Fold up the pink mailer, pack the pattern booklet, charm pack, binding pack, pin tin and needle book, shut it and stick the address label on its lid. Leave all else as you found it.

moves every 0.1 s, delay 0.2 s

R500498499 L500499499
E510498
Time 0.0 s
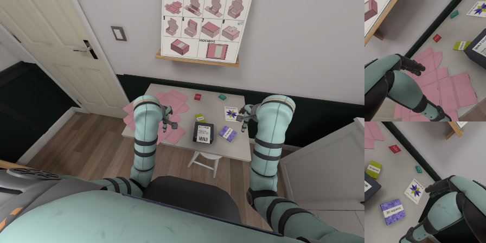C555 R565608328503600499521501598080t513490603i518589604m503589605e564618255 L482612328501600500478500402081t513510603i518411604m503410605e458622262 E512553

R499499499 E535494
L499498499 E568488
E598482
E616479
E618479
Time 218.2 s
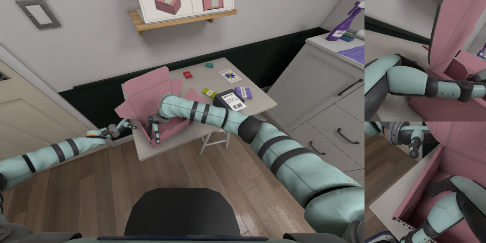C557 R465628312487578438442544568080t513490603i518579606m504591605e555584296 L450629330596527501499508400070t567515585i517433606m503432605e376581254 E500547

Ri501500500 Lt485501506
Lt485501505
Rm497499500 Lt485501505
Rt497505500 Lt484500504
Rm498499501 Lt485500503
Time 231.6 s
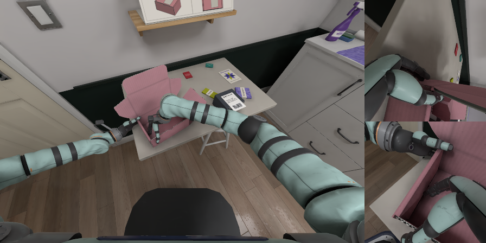C557 R465628313486578439442544568079t513493602i517580606m503590605e555584296 L449622334588469536502427432035t519479606i517435606m506429603e374578255 E500547

Ri500498501 Lt498479495m498504502
Lt496479495m497506502
Rm498509499 Lt495479495m497507501
Ri501500500 Lt494478495m498508499
Lt494478494m499508497
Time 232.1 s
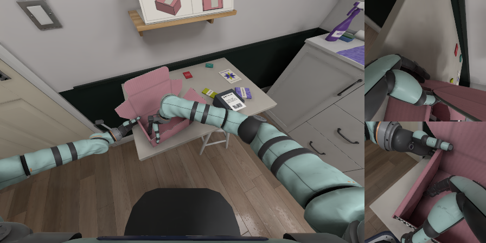C557 R465628313487578439442544568079t513493602i517579607m503590605e555584296 L449622334588469536502427432034t518479606i517435606m503431607e374578255 E500547

Ri501501500
Ri501502499
hold
Ri501503499
Ri500500501
hold
Ri500501500
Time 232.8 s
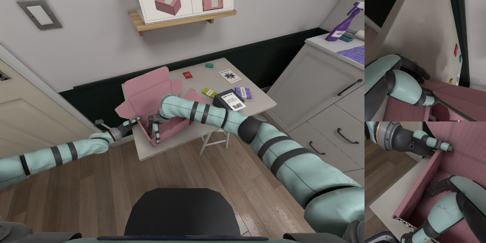C557 R465628313486578439442544568079t513493602i518580606m503590605e555584296 L449622334588469536502427432034t516479606i517435606m502432606e374578255 E500547

hold
Ri500502499
Ri501502499
Ri501502499
hold
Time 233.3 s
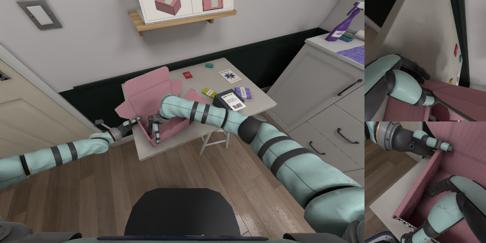C557 R465628313486578439442544568079t513493602i517581606m503590605e555584296 L449622334588469536502427432034t516479606i517435606m502432606e374578255 E500547

Rm498509499
hold
R500505499498499499500i500500501
Ri500499500m498509498
Ri500497501
Ri500498500
Ri500498501
hold
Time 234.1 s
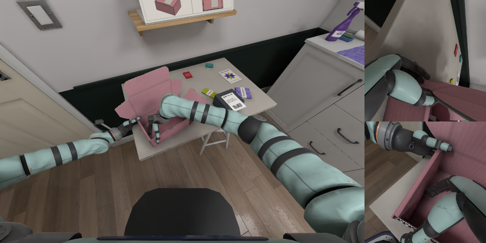C557 R465628313487578439442544568080t513493602i517581606m504590605e555584296 L449622334588469536502427432034t516479606i517435606m502432606e374578255 E500547

hold
Ri501499500
Ri501500499
Ri501501499
hold
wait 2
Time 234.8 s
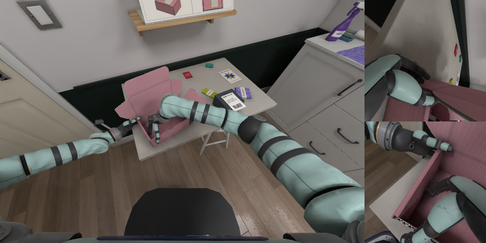C557 R465628313487578438442544568079t513493602i517580606m504590605e555584296 L449622334588469536502427432034t516479606i517435606m502432606e374578255 E500547

Ri501500500
Rm498508498
Ri500499501
Ri500498501
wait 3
Ri501500500
hold
hold
Ri500501500
hold
Rm497508499
Ri501501499
Ri501502499
hold
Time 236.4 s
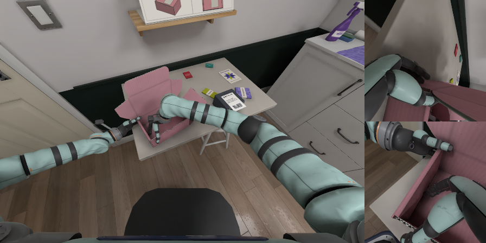C557 R465628313487578438442544568079t513493602i517579607m504590605e555584296 L449622334588469536502427432034t516479606i517435606m502432606e374578255 E500547

Ri501500501
hold
Ri501500500m498507500
Ri501501499
Ri501502499
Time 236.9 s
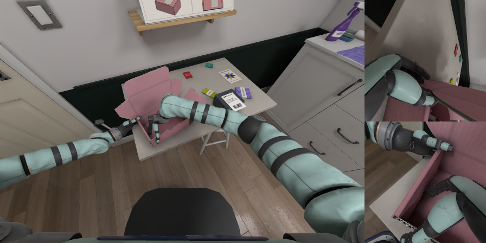C557 R465628313487578438441544568079t513493602i517580607m503590605e555584296 L449622334588469536502427432034t516479606i517435606m502432606e374578255 E500547

Ri500503499
Ri500501500
hold
hold
Rm497508498
hold
hold
Ri500499500
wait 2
Ri501498501
hold
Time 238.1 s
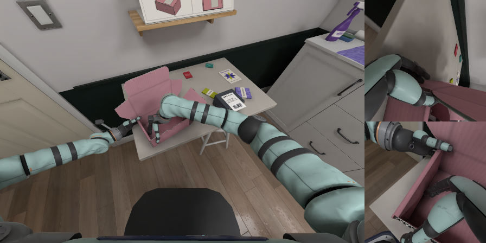C557 R465628313487578438441544568080t513493602i517581606m503590605e555584296 L449622334588469536502427432034t516479606i517435606m502432606e374578255 E500547

Lt501491498m502501499
Rm498508499 Lt503518498m503502499
Ri500499500 Lt507528497m503502498
Lt508528496m502502499
Ri500501500 Lt503519497m500501500
Rt497502501i501502499m497509498 Lt496510498m497500501
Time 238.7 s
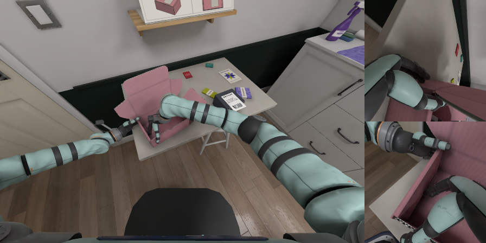C557 R465628313486578438441544568079t514492602i518580607m504589605e555584296 L449623334588469536502427432047t520493605i517435606m505433605e375578255 E500547

Lt493504499m495500502
Ri501502499 Lt495501500m495500502
Ri501501500 Lm495501501
Lt499499500
Lm499502499
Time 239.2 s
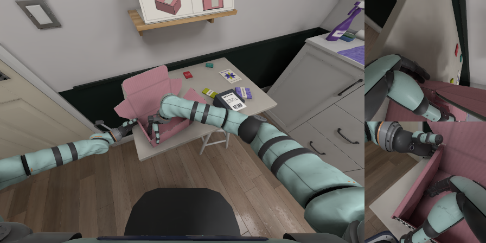C557 R465628312487578438442544568080t513491602i517581606m504590605e556584296 L449623334588469536502427432066t518512602i517435606m503432606e375578254 E500547

Ri501500500 Lt500499500m501502498
Rm497508499 Lm503502497
Rt497503500i500499500 Lm504502497
Lm504502498
L500499500m503501500
Ri501498501 L498499499497497502500m500500502
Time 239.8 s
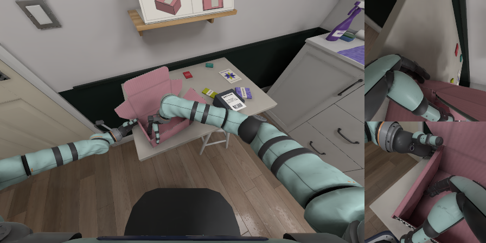C557 R465628312487577438442544568080t513491602i518581606m504590605e555584296 L449623334588469536502427432065t518511603i517435606m503433604e375578254 E500547

Ri501498501 L496499498494495504500m497500503e496505484
L495499497492494505500m494502503e497509479
L495499497492494505500m493502503e500516475
Ri500499500 L497499497495497503500m493503501e502514481
Lm496504498
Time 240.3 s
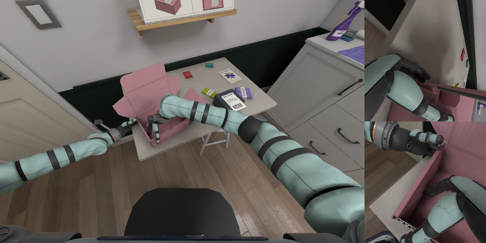C557 R465628312487578438442544568080t513492602i518580606m504590605e555584296 L447623334587477544510422438065t518511603i517435606m504432606e373580248 E500547

Ri500501499m496508498 Lm500502497
Lm505499497
Lm507498497
Ri501499501 Lt498480502m504499498
Ri501498501 Lt498469503m501500500
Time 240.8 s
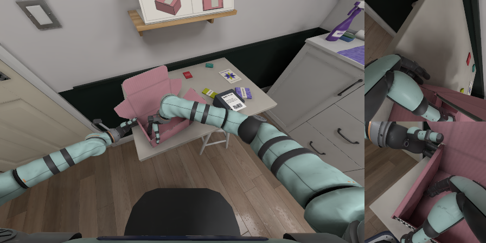C557 R465628312487578438441544568080t513492602i517580606m504590605e555584296 L446623333586481547514420442065t518511603i517435606m499432606e374584243 E500547

Rm497508499 Lt498466502m499502501
Rt498502501i501500500 L500499500t500470498
Lt501469494
Lt499469493m499503501
R500505499t499503500m497507499 Lt497469492m499506500
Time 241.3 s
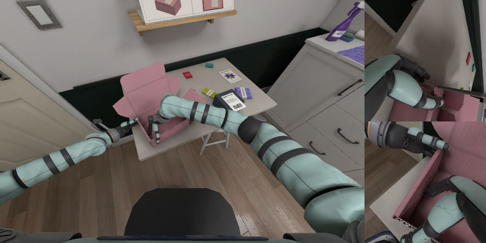C557 R465628313487578438441544568080t513492602i517580606m503590605e555584296 L446623333586481547514420442039t516484606i517435606m504430605e374584244 E500547

Ri501500500 Lt494469490m499509500
Lt492469489m499511498
Rm497506499 Lt491468489m499511498
Lm500510497
hold
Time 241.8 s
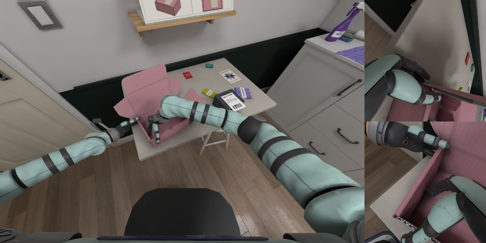C557 R465628313487578438441544568080t513493602i517580606m503591605e555584297 L446622334586481547514420442031t516477607i517435606m503433606e373584244 E500547

Rt499501500
Ri501501499m497506499
Ri501501500
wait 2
Rm498505500
hold
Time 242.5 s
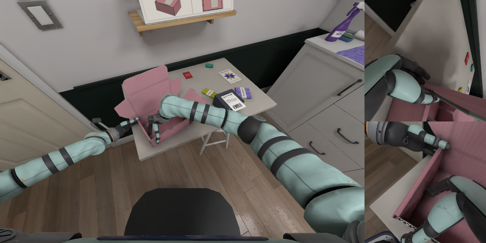C557 R465628313487578438441544568080t513493602i517580606m503590605e555584297 L446622334586480547514420442029t514477607i517435606m503436605e373583245 E500547

Rt499501501
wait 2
Ri501502499
hold
Rt499502500
Ri501500500
Ri501500500m498504499
hold
Ri500499500
Ri500499501
Ri500498501m497504500
hold
Ri501498500m498503500
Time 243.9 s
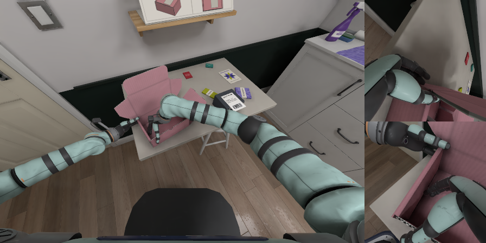C557 R465628313487578438441544568080t513492602i518581606m504590605e555584296 L446622334586480547514420442029t514477607i517435606m503436605e373583244 E500547

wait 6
Ri500498500m497503500
hold
hold
Rm498502500
Ri501499501
Ri501498501m498502501
hold
Rt498502500
Ri500499500
Ri501500500 Lt504498499m500493501
Ri500501500m498502500 Lt511524498m501489501
Lt515527496m501486501
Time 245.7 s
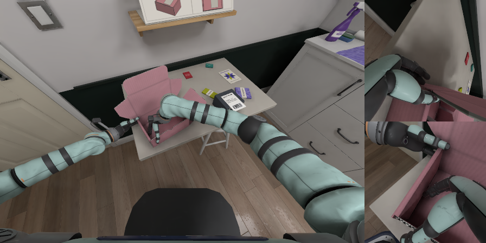C557 R465628313487578439441544568078t513493602i517577607m503590606e555584296 L446622334586480547514420442029t514477607i517435606m503436605e373583244 E500547

Ri500502500 Lt514529493m500494500
Lt499511497m500503500
Ri501502499m497503499 Lt490498500m499507500
Ri501503499 Lt488490502m500506500
Ri501503499 Lt492491501
